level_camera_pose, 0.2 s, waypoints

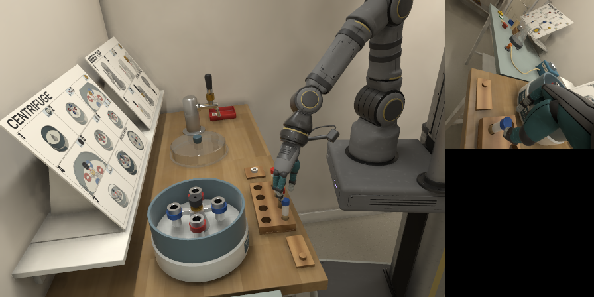R 111 458 616, 0 100 0, -66 0 -75, 20, tips 13 17 105, 13 62 105, 5 36 62. Base. Camera 563, -4 47 88, 100 9 0
R528615404500600500434500425020t500500500i500500500m500500500 B500500500

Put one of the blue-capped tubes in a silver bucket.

R527616404500600500434500425019
